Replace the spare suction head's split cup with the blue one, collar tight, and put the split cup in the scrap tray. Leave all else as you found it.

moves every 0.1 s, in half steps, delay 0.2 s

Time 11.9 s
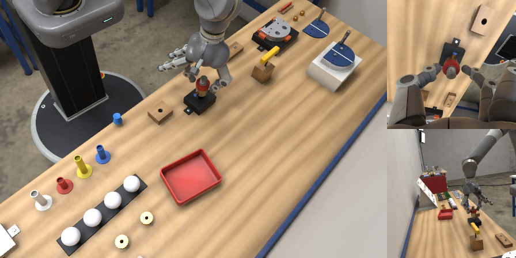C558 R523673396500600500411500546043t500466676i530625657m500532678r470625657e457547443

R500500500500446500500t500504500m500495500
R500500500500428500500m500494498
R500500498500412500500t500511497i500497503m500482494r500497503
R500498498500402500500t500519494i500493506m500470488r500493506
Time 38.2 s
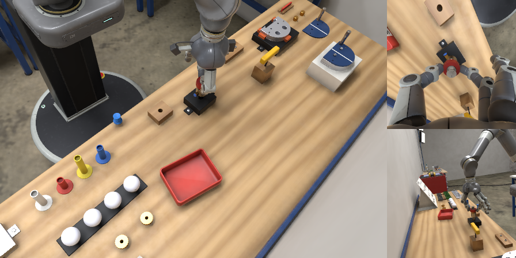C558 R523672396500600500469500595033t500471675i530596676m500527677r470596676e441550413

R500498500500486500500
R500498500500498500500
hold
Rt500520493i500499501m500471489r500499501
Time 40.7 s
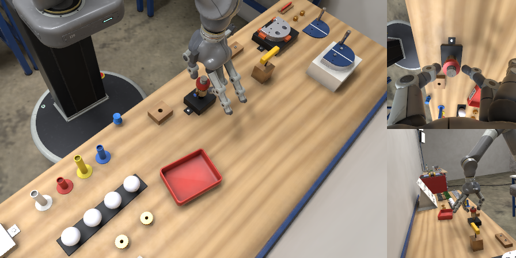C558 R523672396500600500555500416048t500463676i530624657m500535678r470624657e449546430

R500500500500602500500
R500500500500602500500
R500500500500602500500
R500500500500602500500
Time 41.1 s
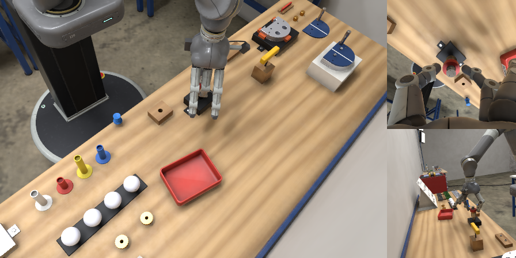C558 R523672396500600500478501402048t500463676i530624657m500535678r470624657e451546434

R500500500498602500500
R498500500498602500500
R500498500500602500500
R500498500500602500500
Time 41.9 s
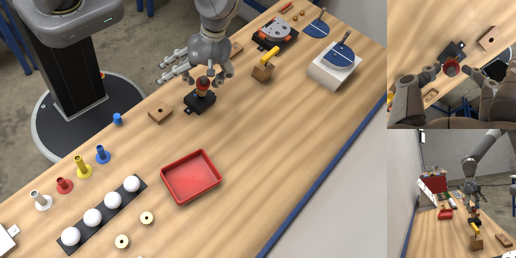C558 R524672396500600500403500523048t500463676i530624657m500535678r470624657e455547442

hold
R498500500500502500500
hold
hold
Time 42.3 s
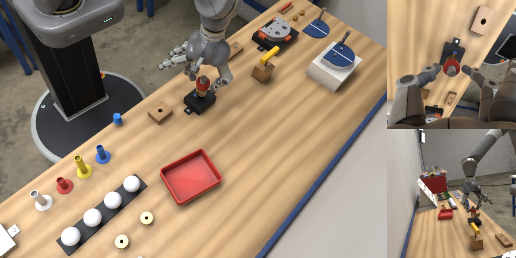C558 R523672396500600500412500547048t500463676i530624657m500535678r470624657e456547443

R500500500500496500500t500503500m500497500
R500500500500494500500t500505500m500495500
R500500500500484500500t500505500m500495500
R500500500500468500500t500505500m500495500
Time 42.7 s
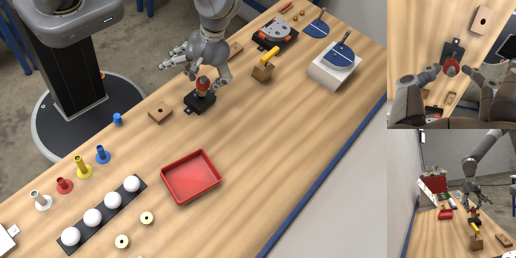C558 R523672396500600500411500546046t500464676i530624657m500533678r470624657e456547443

R500498498500448500500t500505500m500495500
R500498498500428500500t500501500m500495500
R500500500500412500500t500505499i500498502m500492498r500499501e487498479
R500500500500402500500t500511496i500493506m500483494r500493506e487498478
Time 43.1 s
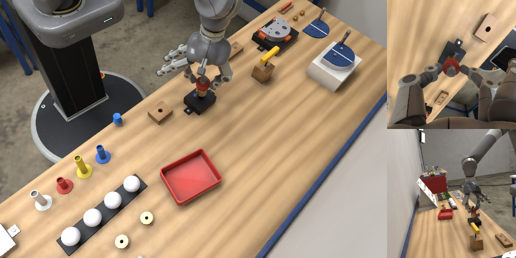C558 R523672396500600500401500516038t500468676i530624657m500529679r470624657e455547441

R500498500500398500500t500516495m500476491
R500498500500398500500i500492506r500492506
R500498500500398500500t500516495i500492506r500492506
R500498500500398498500i500492506m500477492r500492506
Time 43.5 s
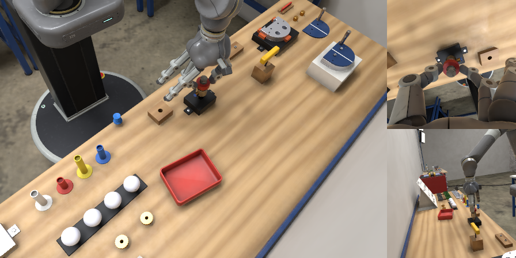C558 R523672396500600500418500443035t500469676i530618662m500527678r470618662e452546436

R500498500500400498500i500492505r500492505
R500498500500400500500i500492505r500492505
R500498500500398502500i500492505r500492505
R500498500500398500500i500492505r500492505
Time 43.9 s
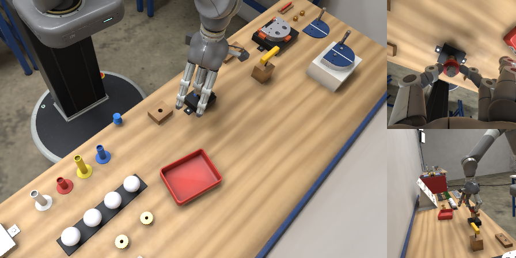C558 R523672396501600500483500402034t500469676i530608669m500527678r470608669e450546433

R500498500500400500500i500492504r500492504
R500496500500400500500
R500496500500398500500
R500496500500398500500i500497501r500497501
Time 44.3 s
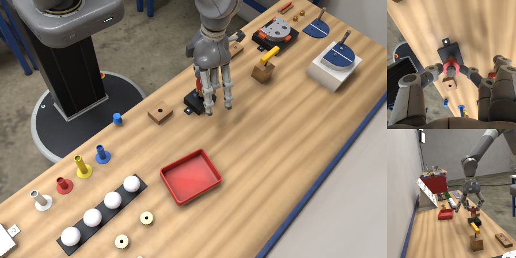C558 R523672397500600500558500418034t500469676i530599675m500527678r470599675e449546429

R500496500500398500500
R500496500500398500500
R500496498500398500500
R500496498500398500500
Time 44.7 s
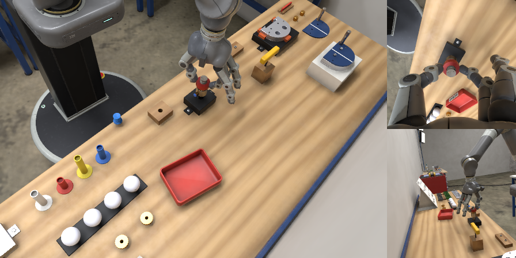C558 R523671396500600500599500484034t500469676i530595676m500527678r470595676e447547426

R500496500500398500500
R500496500500400500500
R498496500500400500500
R498496500500398500500
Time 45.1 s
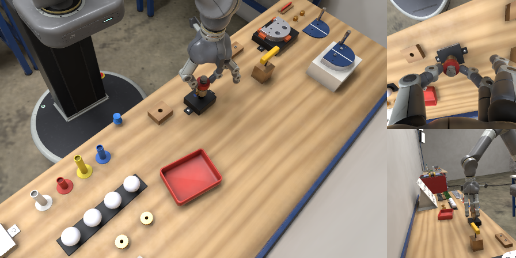C558 R523671396500600500580500560034t500469676i530595676m500527678r470595676e444547422

R498498500500398502500
R500500500500398500500
R500500500500400500500
R498498500500412500500e489508475
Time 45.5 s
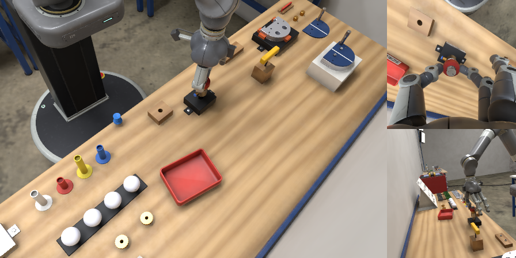C558 R523670396500600500514500599034t500470675i530595676m500527678r470595676e442548417

R500498500500430500500
R500500498500458500500
hold
hold
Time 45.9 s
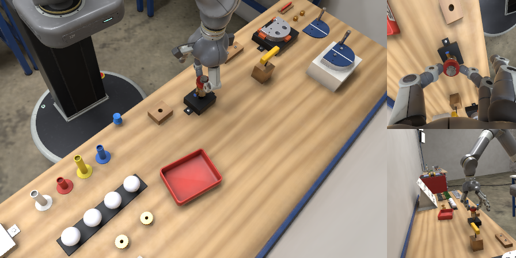C558 R523670396500600500454500589034t500470675i530595676m500527678r470595676e440550413

R500500502500500500500
hold
R500498500
R500486500
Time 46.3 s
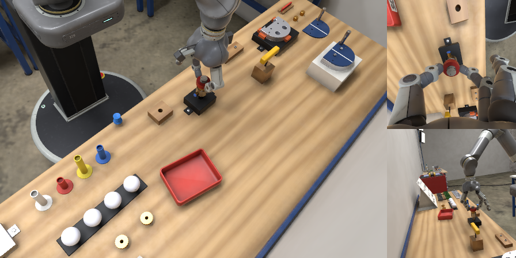C558 R523670396500600500451500587034t500470675i530595676m500527678r470595676e440550413

R500472500
R500464500
R502462498500502500500
R513470490500508500500
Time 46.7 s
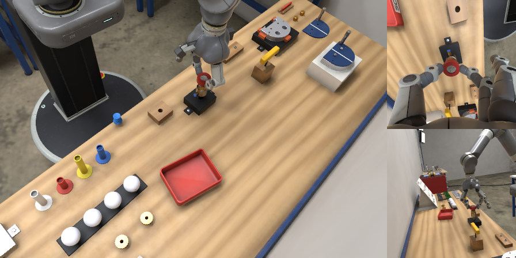C558 R523665396500600500451500587034t500470675i530595676m500527678r470595676e439548415

R530484480500514500500
R546506470500522500500
R556522464500530500500
R554530465500534500500
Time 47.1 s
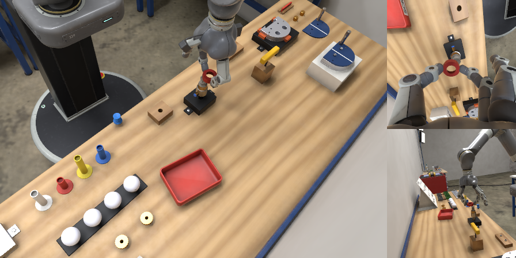C558 R529662392500600500461500592034t500470675i530595676m500527678r470595676e442550413

R550534465500534500500
R544536468498534500500
R541538470498534498500
R539540475500534498500
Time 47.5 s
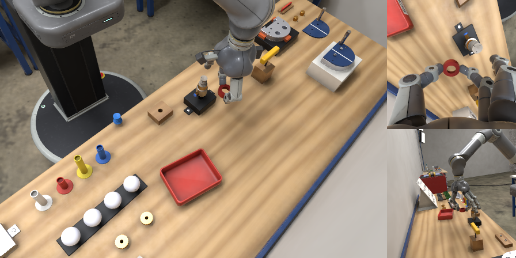C558 R540669384499600500486500599034t500470675i530595676m500527678r470595676e454559406

R537546475500534498500
R535556477498534498500
R532564480498534498500
R522564485500528498500
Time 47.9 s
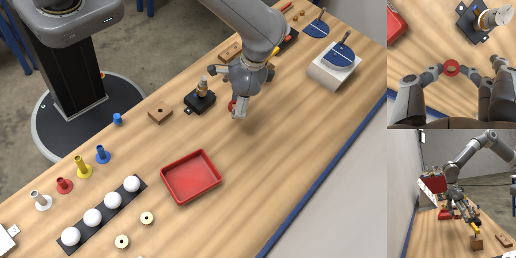C558 R549680378499600500513500599034t500470675i530595676m500527678r470595676e463568403

R511558492500518498500
R504540497498510498500
R500520500
R500506500
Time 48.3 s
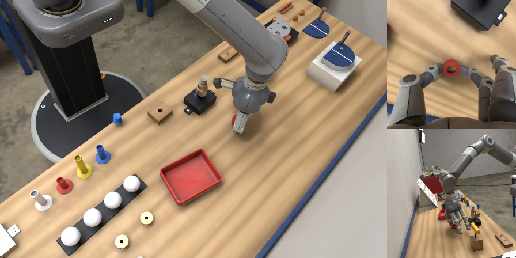C558 R552692376499600500529500596034t500470675i530595676m500527678r470595676e469576401

R498502500
hold
hold
Rt500513496m500480493
